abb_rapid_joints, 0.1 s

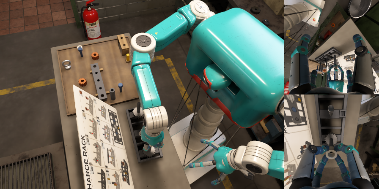R joints 94 13 -74 66 -88 89 135, 472 50 132, 0 1 -100, -45 89 1, 22, tips 0 -18 122, 17 0 122, 0 17 123, -17 0 123. L joints 123 88 -119 138 -74 44 134, 351 231 189, 18 -36 -92, 33 90 -28, 126, tips 0 73 123, 73 0 123, 0 -73 123, -73 0 123. Torso joints 454. Camera 699 290 1005, -31 -43 -85, -85 53 3
T_ROB_R: MoveAbsJ [94.5,12.6,-74.5,65.9,-87.7,88.6,134.6], vmax, fine, tool0;
T_ROB_R: g_MoveTo 21.6;
T_ROB_R: Set_thumb [0.0,-17.7,122.3];
T_ROB_R: Set_index [17.2,0.0,122.5];
T_ROB_R: Set_middle [0.0,17.3,122.7];
T_ROB_R: Set_ring [-17.4,0.0,122.6];
T_ROB_L: MoveAbsJ [122.6,88.2,-119.3,137.5,-74.3,44.3,133.8], vmax, fine, tool0;
T_ROB_L: g_MoveTo 126.1;
T_ROB_L: Set_thumb [0.0,72.7,123.1];
T_ROB_L: Set_index [72.8,0.0,123.1];
T_ROB_L: Set_middle [0.0,-72.8,123.1];
T_ROB_L: Set_ring [-72.8,0.0,123.1];
Set_torso [454.2];

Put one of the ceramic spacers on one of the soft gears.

T_ROB_R: MoveAbsJ [93.9,12.5,-74.8,66.0,-88.1,88.0,134.7], vmax, fine, tool0;
T_ROB_R: g_MoveTo 7.1;
T_ROB_R: Set_thumb [0.0,-2.5,114.6];
T_ROB_R: Set_index [-4.8,0.0,109.7];
T_ROB_R: Set_middle [0.0,-5.7,109.7];
T_ROB_R: Set_ring [5.9,0.0,109.2];
